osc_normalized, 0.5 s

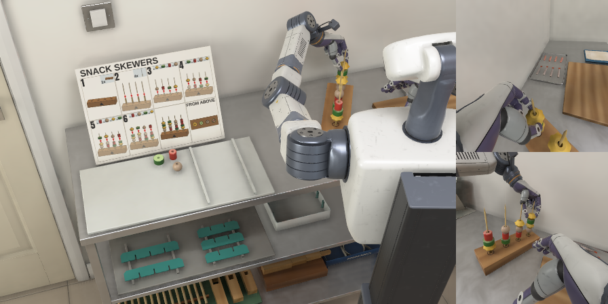R 536 -93 153, -3 48 -88, 94 32 14, 96, tips 15 -12 123, 21 106 124, 4 106 125, -13 107 122, -28 104 102. L 728 43 157, -28 -41 -87, -82 57 0, 13, tips 15 -27 124, 15 -67 125, 6 -45 66, -10 -42 59, -22 -41 53. Base. Camera -840 372 1261, 72 3 -69, 2 -100 -1

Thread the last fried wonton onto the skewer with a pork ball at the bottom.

[0.000, 0.000, 0.000, 0.000, 0.000, 0.000, -1.00, 0.000, 0.000, 0.000, 0.000, 0.000, 0.000, 0.000, 0.000, 0.000, 0.000, 0.000, 0.000, 0.000, 0.000, 0.000, 0.000, 0.000, 0.000, 0.000, 0.000, 0.000, 0.71, -0.006, 0.044, 0.007, -0.001, -0.038, 0.008, 0.000, 0.000, 0.000, 0.000, 0.000, 0.000, 0.000, 0.000, 0.000, 0.000, 0.000, 0.000]
